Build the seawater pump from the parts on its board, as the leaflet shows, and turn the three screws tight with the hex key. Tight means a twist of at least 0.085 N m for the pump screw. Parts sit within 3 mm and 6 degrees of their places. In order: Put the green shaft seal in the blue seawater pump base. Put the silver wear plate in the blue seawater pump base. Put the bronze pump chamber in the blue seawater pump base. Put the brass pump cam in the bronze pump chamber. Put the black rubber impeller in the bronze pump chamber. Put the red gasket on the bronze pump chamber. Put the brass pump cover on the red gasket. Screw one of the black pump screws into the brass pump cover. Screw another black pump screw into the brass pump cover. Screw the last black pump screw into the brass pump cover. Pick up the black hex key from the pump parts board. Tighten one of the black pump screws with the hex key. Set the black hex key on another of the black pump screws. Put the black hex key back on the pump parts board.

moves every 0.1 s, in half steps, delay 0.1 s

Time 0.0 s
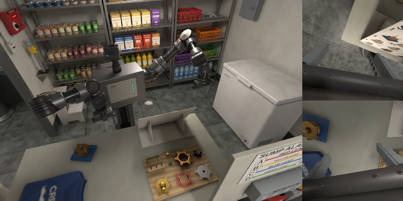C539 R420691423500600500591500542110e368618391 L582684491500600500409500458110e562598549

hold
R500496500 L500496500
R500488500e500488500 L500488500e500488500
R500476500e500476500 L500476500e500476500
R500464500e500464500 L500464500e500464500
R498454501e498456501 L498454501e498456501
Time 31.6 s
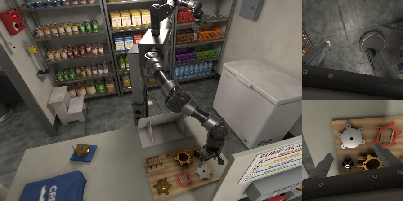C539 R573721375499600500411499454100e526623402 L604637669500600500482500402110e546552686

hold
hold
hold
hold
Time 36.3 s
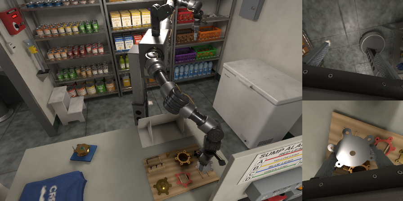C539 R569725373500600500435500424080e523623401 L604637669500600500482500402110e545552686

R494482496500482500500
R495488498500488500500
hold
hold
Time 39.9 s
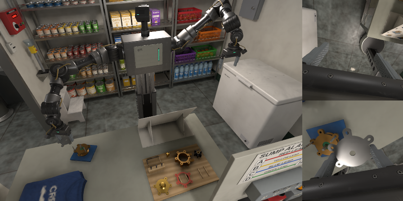C539 R344721419500600500401500512080e350620473 L629637510500600500403500475110e620552571

hold
hold
hold
R508498499
R518498497
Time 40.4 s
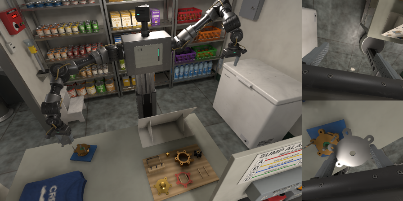C539 R345721419500600500401500512080e350620472 L629637511500600500403500475110e620552571

R536500493
R552500490
R567500488500498500500
R575502487
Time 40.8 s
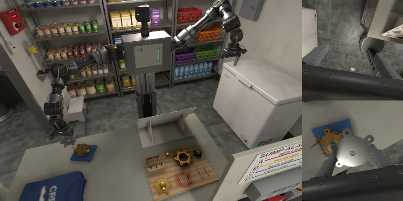C539 R353721418500600500401500512080e352620470 L629637511500600500403500475110e620552571

R570504489
R555506491
R533508495 L500500500
R517514499
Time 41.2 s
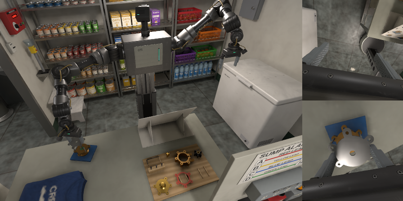C539 R364722416499600500401499511080e355621467 L629638511500600500403500475110e620552571

R504516500
R503514501
R502508499
L501500502
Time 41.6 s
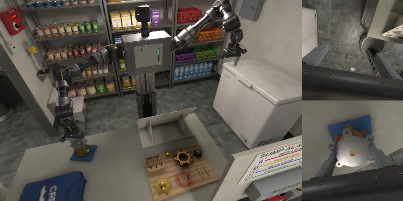C539 R366725415500600500401500511080e356622466 L629638510500600500403500475110e620552571

hold
hold
hold
hold
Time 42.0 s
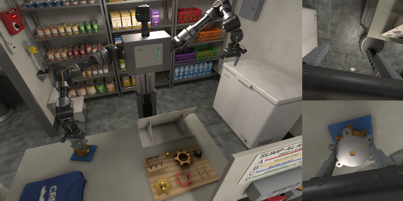C539 R367725415500600500401500511080e356622466 L629638511500600500403500475110e620552571

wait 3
R499500503
R499502503
R499506503
R500508500
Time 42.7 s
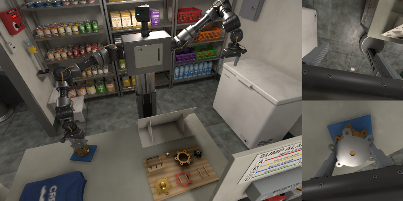C539 R366726416500600500401500511080e356623466 L629638511500600500403500475110e620552571

R500510500
R500510500
R501510502
R501510502
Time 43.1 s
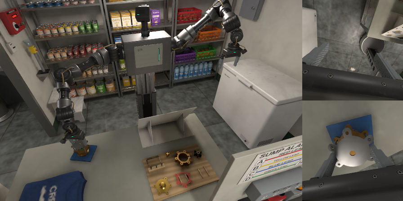C539 R366728416500600500401500511080e357624465 L629638511500600500403500475110e620552571

R500510500
R498510501
R498512501
R501512502
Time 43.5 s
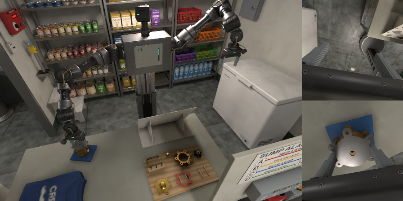C539 R366731415500600500401500511080e357625465 L629638511500600500403500475110e620552571

R501510502
R499510503 L500500500
R499510503
R498510501
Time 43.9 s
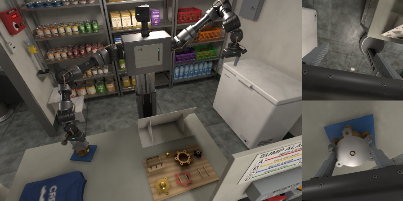C539 R366733416500600500401500511080e358626465 L629638511500600500403500475110e620552571

R498512501
R499512503
R499512503
R498510501
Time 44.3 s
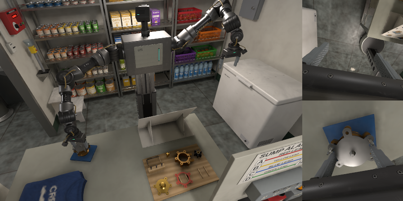C539 R366736416500600500401500511080e359628464 L629638510500600500403500475110e620552571

R498512501
R498512501
R499512503
R498510501
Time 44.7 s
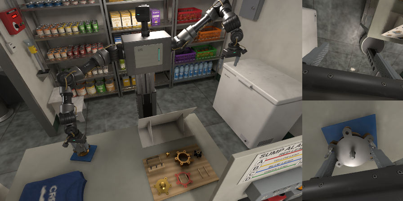C539 R366738415500600500401500511080e360630464 L629638510500600500403500475110e620552571

R498510501
R498510501
R499508503
R500498500500500500500
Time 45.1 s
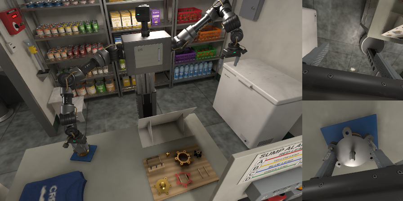C539 R366739415501600500401501511080e360631464 L629638511500600500403500475110e620552571

R498498501
hold
hold
hold
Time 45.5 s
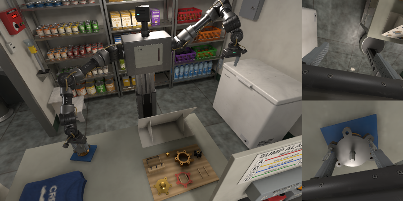C539 R366739415501600500401501511080e360631464 L629638510500600500403500475110e620552571

hold
R498500501501500502514
R498500501501500502509
hold
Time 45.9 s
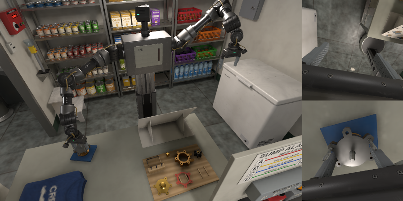C539 R366739416500600500401500511093e360631463 L629638511500600500403500475110e620552571

hold
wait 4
R502500499
hold
R502500499
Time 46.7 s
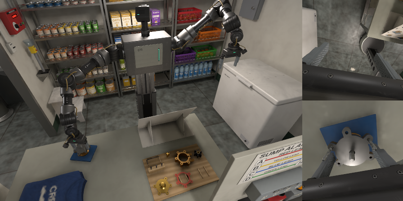C539 R366739415500600500401500511089e361631463 L629638511500600500403500475110e620552571

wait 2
R501490502
R501478502
R500458500
R500440500
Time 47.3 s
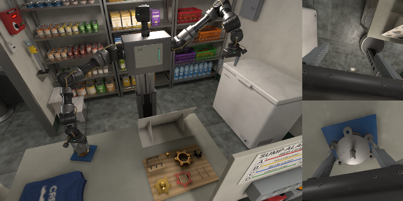C539 R367737415500600500401500511089e360630464 L629638510500600500403500475110e620552571

R502428499
R500430500
R500446500
R501466502500506500500
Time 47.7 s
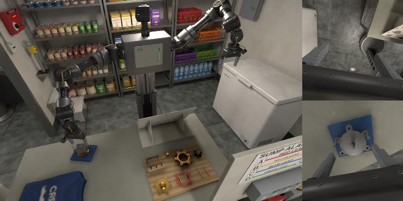C539 R367723415500600500401500511089e355621467 L629638511500600500403500475110e620552571

R500484500500540500500
R500496500502576499500
R500500500502598499500
R500500500500602500500
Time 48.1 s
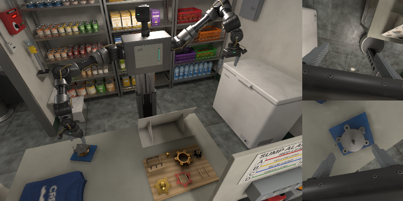C539 R367720415500600500407500536089e354621468 L629638511500600500403500475110e620552571

R500500500500604500500e498506505
R500500500500606500500
R500500500500604500500
R500500500500604500500
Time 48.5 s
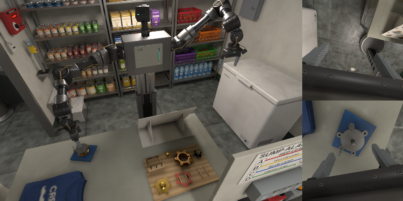C539 R367720415500600500453500588089e354623468 L629638511500600500403500475110e620552571

R500500500500604500500
R501500502500604500500
R501500502500604500500e499504503
R500500500500598500511
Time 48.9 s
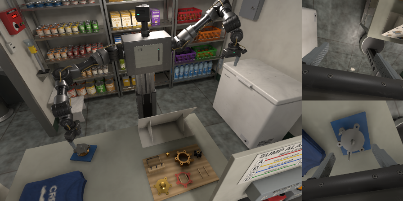C539 R367720416500600500531500595089e353626469 L629638510500600500403500475110e620552571

R502500499500566500500
R500502500500530500500
R501500497500514500500
R501500497500514500500
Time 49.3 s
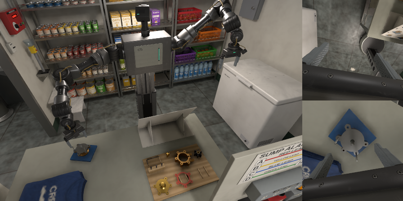C539 R367720416500600500566500575100e354626469 L629638511500600500403500475110e620552571

R501502497500516500500
R501502497500516500500
R501502497500512500500
R499500498500508500500
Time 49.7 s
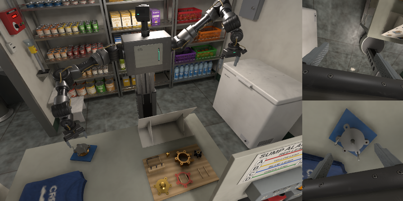C539 R367721415500600500573500569100e354627469 L629638511500600500403500475110e620552571

R500500500
hold
hold
hold
B500500502
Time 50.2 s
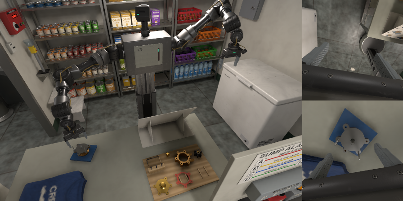C539 R367721415500600500575500566100e354627469 L629638511500600500403500475110e620552571

B499500509
B499500518
B498500528
R504498500 L503500503 B498500538
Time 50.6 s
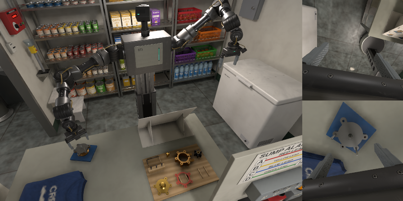C539 R372721411500600500573500569100e357627466 L631637516500600500404500471110e620552575

L504500505 B497500546
B496500554
B496500560
R500500500 L499500503 B496500567
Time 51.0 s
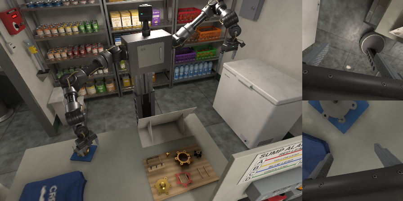C539 R400721396500600500560500580100e377627447 L637638544500600500410500455110e615552602

R502500499 L499500503 B495500571
B494500576
B494500581
B495500582
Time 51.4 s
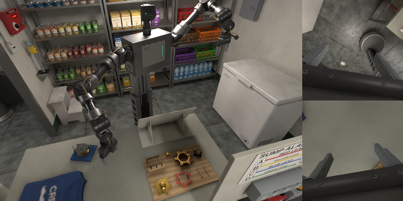C539 R440721385500600500541500591100e405627429 L637638582500600500423500437110e603552633

L499500503 B495500583
B494500581
B494500581
B495500578
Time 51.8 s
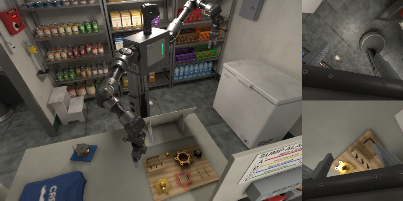C539 R484721383500600500517500598100e440627417 L628638622500600500440500420110e583552663

B495500573
B495500569
B496500562
B496500557
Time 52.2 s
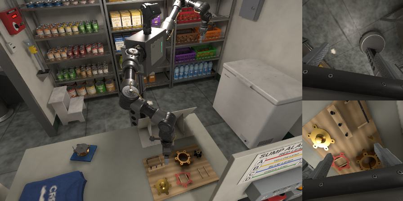C539 R517721388500600500499500600100e464627414 L615638650500600500456500410110e566552680

R497500499 B496500548
L501498497 B497500539
B498500530
R499500498 B499500521
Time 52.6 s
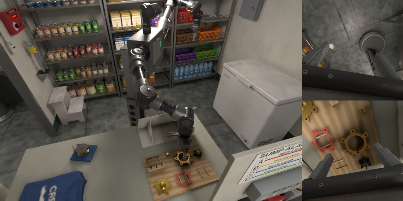C539 R541721396500600500486500599100e487627414 L602638669500600500469500405110e548552693

R499502498 L501500497 B499500510
R497502497 L502500495
hold
hold
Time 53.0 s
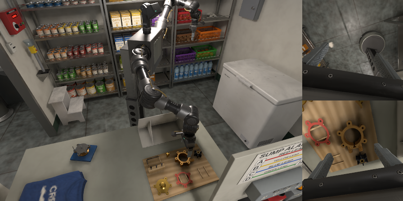C539 R545721398500600500483500598100e492627415 L600638672500600500471500404110e543552695

hold
hold
hold
R500508500
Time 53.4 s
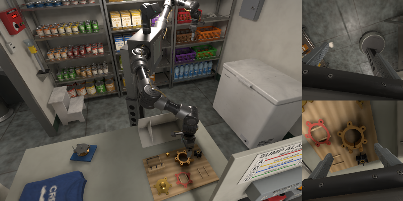C539 R545721398500600500483500599100e492627415 L599638672500600500471500404110e543552695

R497518499
R496534500
R494550501
R494570501
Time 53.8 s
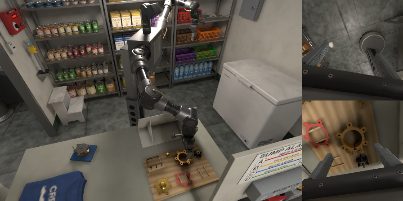C539 R544725398500600500483500599100e492629415 L599637672500600500471500404110e543552695

R494582501500502500500
R496582500
R497572499
R499554498
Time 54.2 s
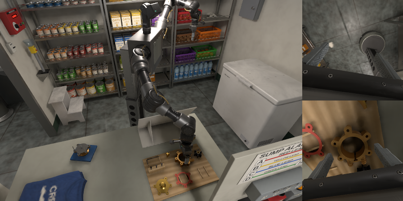C539 R543741398500600500484500599100e496637418 L600638672500600500471500404110e543552695

R500538500
R500526500
R501518502
R500510500
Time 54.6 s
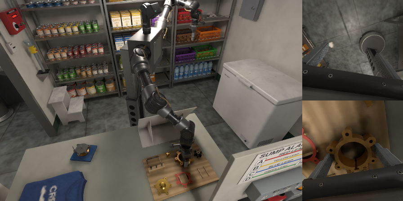C539 R543749398500600500484500599100e499643421 L599638672500600500471500404110e543552695

hold
hold
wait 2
R499500503500498500460
R499500503500498500460
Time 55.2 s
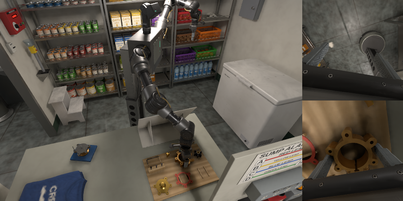C539 R543750398500600500483500599100e499643421 L599638672500600500471500404110e543552695

R500500500500500500460
R500500500500500500460
R500500500500500500460
R500500500500500500490
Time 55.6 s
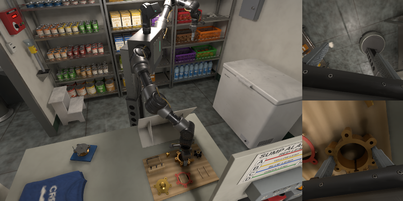C539 R543750398500600500483500599080e499643421 L599638672500600500471500404110e543552695

R500498500500500500490
R500490500500500500490
R500478500
R500458500
R501440502
R502418504499498498500
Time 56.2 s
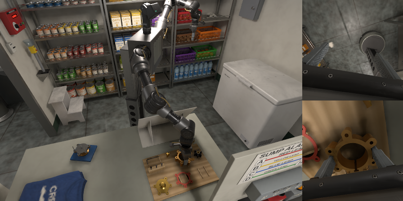C539 R543745398500600500483500599080e498641420 L600637671500600500471500404110e543552695

R503414507499492498500e473448479
R506434508502480499500e490460487
R506464508502466499500e501478493
R506482508500460500500e503488497
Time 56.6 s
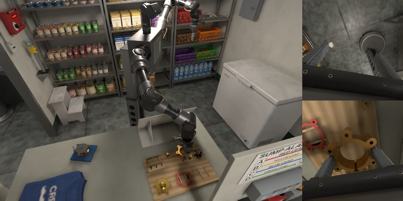C539 R544732399500600500474500597080e494633416 L599637672500600500471500404110e543552695

R507488510500458500500e506490498
R507486512500458500500
R507484512500460500500
R507484512499460498500
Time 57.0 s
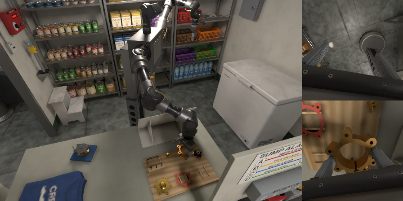C539 R545730401500600500447500585080e494631416 L600637671500600500471500404110e543552695

R509484511499458498500
R507484512500458500500
R507484512500460500500
R510484513500460500500
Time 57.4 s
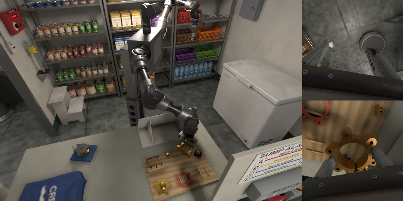C539 R547728403500600500425500566080e495629416 L600637671500600500471500404110e543552695

R508486514500458500500
R508484514500458500500
R508484514500460500500
R510482513502460499500
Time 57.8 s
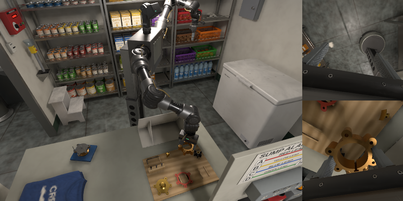C539 R549726405500600500409500542080e496628416 L600638671500600500471500404110e543552695

R508484514502458499500
R507486512500458500500
R507486512499460498500e510486498
R508486509499460498500
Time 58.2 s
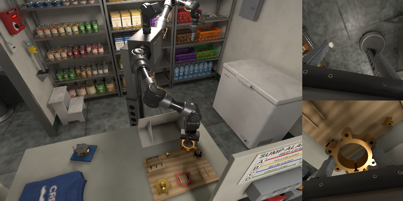C539 R550724407500600500401500514080e497626416 L600637671500600500471500404110e543552695

R508486509500460500500
R507486510500458500500
R507486512500458500500
R507486510500460500500
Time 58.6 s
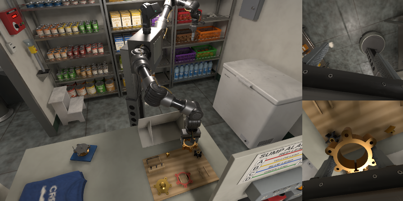C539 R552722409500600500401500486080e499624416 L600638671500600500471500404110e543552695

R507486510500460500500
R505486511500460500500
R506484513500458500500
R507484512500458500500
